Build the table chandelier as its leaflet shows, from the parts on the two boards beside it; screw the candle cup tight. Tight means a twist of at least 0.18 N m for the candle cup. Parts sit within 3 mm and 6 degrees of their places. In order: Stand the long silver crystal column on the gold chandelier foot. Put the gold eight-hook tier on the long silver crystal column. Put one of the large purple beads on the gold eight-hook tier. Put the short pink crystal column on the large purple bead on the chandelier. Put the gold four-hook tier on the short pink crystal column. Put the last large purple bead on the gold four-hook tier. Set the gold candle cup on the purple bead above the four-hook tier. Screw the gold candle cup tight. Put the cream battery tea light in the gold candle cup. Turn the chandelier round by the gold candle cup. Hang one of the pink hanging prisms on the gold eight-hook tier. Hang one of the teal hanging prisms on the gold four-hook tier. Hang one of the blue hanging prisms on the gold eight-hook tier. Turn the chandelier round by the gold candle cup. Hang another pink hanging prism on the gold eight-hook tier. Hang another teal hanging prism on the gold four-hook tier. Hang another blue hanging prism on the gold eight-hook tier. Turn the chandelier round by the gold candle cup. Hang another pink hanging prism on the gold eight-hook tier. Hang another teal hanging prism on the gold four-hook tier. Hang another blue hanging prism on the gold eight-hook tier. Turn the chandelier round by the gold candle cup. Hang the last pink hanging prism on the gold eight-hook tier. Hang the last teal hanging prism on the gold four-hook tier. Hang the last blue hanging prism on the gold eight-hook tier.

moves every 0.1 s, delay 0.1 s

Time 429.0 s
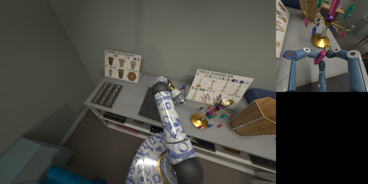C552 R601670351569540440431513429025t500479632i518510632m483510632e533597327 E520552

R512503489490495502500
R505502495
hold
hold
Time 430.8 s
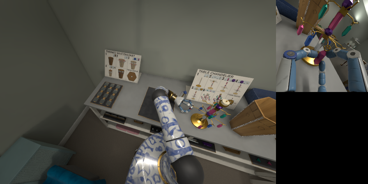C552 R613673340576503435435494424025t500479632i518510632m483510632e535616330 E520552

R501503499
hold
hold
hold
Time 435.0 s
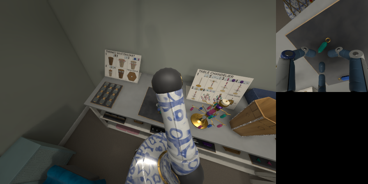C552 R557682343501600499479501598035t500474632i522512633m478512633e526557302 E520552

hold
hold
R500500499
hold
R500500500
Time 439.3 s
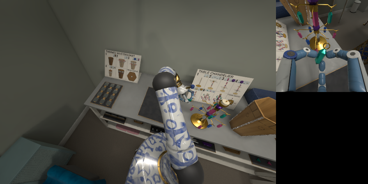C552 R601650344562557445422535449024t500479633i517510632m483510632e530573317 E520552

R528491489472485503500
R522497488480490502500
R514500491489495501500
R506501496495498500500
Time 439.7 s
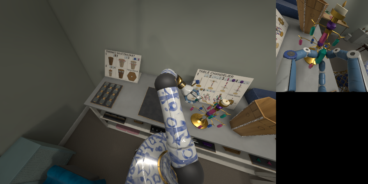C552 R613645341572537441435505424024t500479633i517510632m483510632e533577320 E520552

hold
R500500499
hold
hold
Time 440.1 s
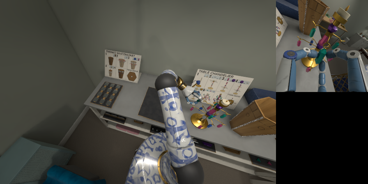C552 R614645340573534441437501423024t500479633i517510632m483510632e533577320 E520552

R500500500
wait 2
R501501498500500498500
R503502496500500496500
R506503493499499493500
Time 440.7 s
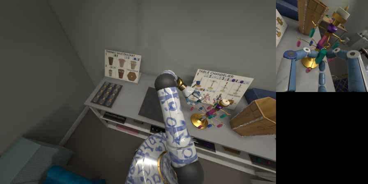C552 R615645339574533441436503423024t500479633i517510632m483510632e533578320 E520552

R508504491498499490500
R508505490496499489500
R508505491494500490500
R509505492492500490500
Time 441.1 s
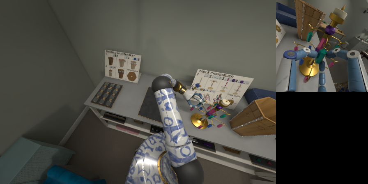C552 R618647335578519440438508422024t500479633i517510632m483510632e531583322 E520552

R509506493492500491500
R507506494494500493500
R504506495496500495500
R502504498
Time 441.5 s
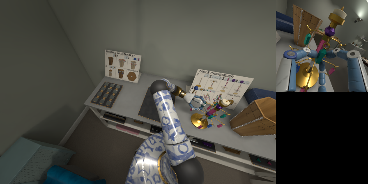C552 R621649332579504439439508421024t500479633i517510632m483510632e530593325 E520552

R501502500
Rt500503498i498499500m501498500
hold
hold
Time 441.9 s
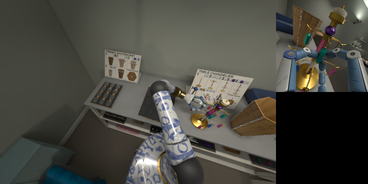C552 R622650332579502439439508421024t500479632i517510632m484509632e530595326 E520552

hold
hold
Rt500501500i500499500m500499500
Rt500500501i501500500m501500500
Rt500499500m499501500
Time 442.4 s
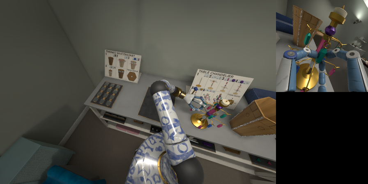C552 R622650332579502439439508421023t500479632i516510632m484509632e530595326 E520552

Rt500498499i502501500m498501500
Rt500497499i502501500m497501500
Rt500497500i503502500m497501500
Rt500493500i508504500m492504500
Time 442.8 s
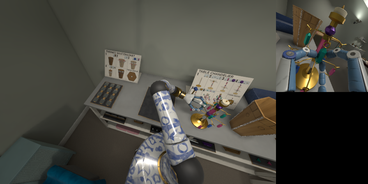C552 R622650332579502439439508421027t500477632i518511632m482511632e530595326 E520552

R500500499i507504500m493504500
Rt500496500
R500500500
R500500501
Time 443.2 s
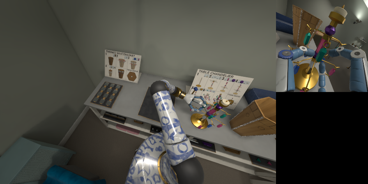C552 R622650332579502439439508421042t500470632i525514632m475514632e530595326 E520552

R496500503
R490499507
R480495516501500500500e490501498
R470493525502500503500i499500500e489498497
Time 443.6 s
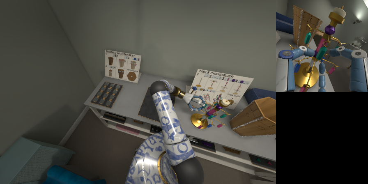C552 R620650333579502439439508421043t500470632i526515632m474515633e529595326 E520552

R465503534507499514500t500499500i498499499m502499499
R465516540513498525500
R466523542517497530500t500502500i499499500m501499500
R467525542518497532500t500504500i499499500m501499500
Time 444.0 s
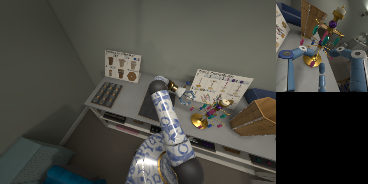C552 R605652347578524442439504421042t500470632i524514632m476514632e528590324 E520552

R467525543518497533500t500503500i499499501m501499501
R467525543519496532500i498499500m502499500
R468526542519495532500t500501499m502499499e522487497
R468526541520495532500t500500501m501500500
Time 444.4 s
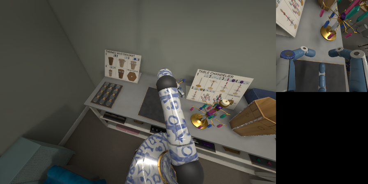C552 R590665366558570458443497418038t500473632i523513632m477513632e537583323 E520552

R468527542521495531500t500501499i498499499m502499499
R469526541521494530500t500501501i500500501m500500501
R473523536519495526500t500502500i498499500m502499500
R479518528515496521500i500500501m500500501
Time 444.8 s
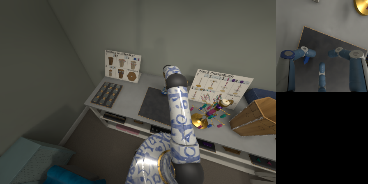C552 R575677384523596484452497412035t500474632i521513632m478513632e548580323 E520552

R487511518510497514500
R494505509506499508500
R498502503503500504500
hold
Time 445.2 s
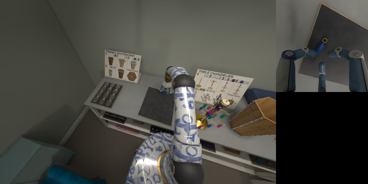C552 R568682393502600499456500410034t500475632i521512633m479512633e556581323 E520552

hold
hold
hold
R500505500
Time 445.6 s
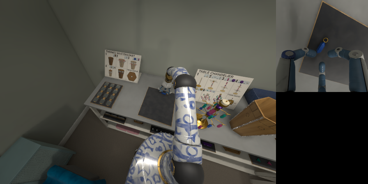C552 R567683394500600500456500410034t500475632i521512633m479512633e556581323 E520552

R500512501
R500521501
R500526501501501501500
R500523501
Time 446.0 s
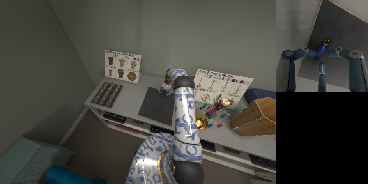C552 R567689394500600500456500410034t500475632i521512633m479512633e557585324 E520552

R501516501
R500510500
R500505500
R500502500
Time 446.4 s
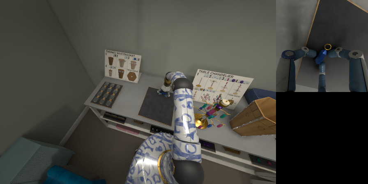C552 R567696394500600501455500411034t500475632i521512633m479512633e558589326 E520552

Rt500502500i498499500m502499500
Rt500505500i496497500m504497500
hold
Rt500504500i496498500m504498500
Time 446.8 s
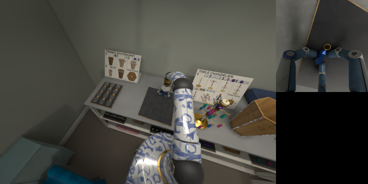C552 R568696394500600501455500411028t500478632i519511632m481511632e558590326 E520552

Rt500498500i496498500m500500501
Rt500500499i498499499m502499499
Rt500502498i497498497m504497497
Ri498499498
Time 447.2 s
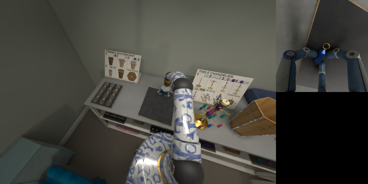C552 R567696394499600501455500411025t500478632i516510632m482511632e558590326 E520552

Rt500504499i498498499m504497498
Rt500502500i500499501m502498500
R500496499i501500501m500498500
R500490498499500499500
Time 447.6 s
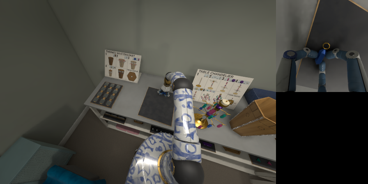C552 R568696394500600501455500411023t500479632i515509632m484510632e558590326 E520552

R502479492499499497500i501499500
R505472484500497493500
R509475467500493485500
R513481453499491478500
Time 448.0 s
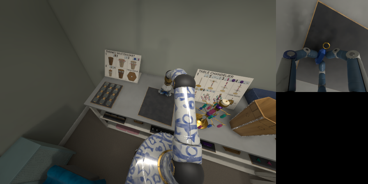C552 R569687389508600501458504409024t500479633i516509632m483510632e555581323 E520552

R515484446498490475500
R516485445498489475500
R516485445497489475500
R516486444496491475500
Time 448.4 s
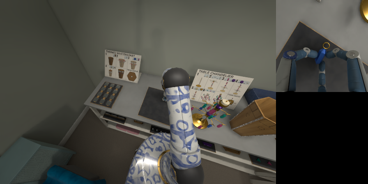C552 R577680366541591504477515404024t500479633i516509632m483510632e538564313 E520552

R516487444495491474500
R516487445494492473500
R516487445494492473500e423532476
R518487447494493473500e423547475
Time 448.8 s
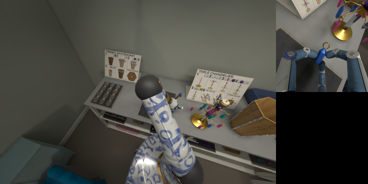C552 R585675342570571506495514401024t500479633i516509632m483510632e512564303 E520552

R525489452494493474500e431565478
R533492460494494475500e443581484
R536496474495496480500e464580494
R533500488496497487500e484568502
